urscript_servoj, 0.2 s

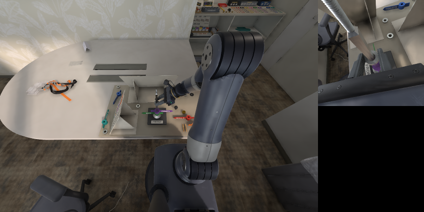R joints 1 34 108 61 61 46, 424 165 215, 0 77 -64, 100 0 0, 32. Torso joints 505. Base. Head 0 56. Camera 12 153 778, 56 0 -83, 0 -100 0
servoj([0.0183, 0.5867, 1.8771, 1.0731, 1.0591, 0.8070])
rq_move(180)
set_torso([0.505])
set_base([0.000, 0.000, 0.0000])
set_head([-0.0015, 0.9790])

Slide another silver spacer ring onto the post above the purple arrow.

servoj([0.0167, 0.6001, 1.8808, 1.0827, 1.0499, 0.7912])
rq_move(254)
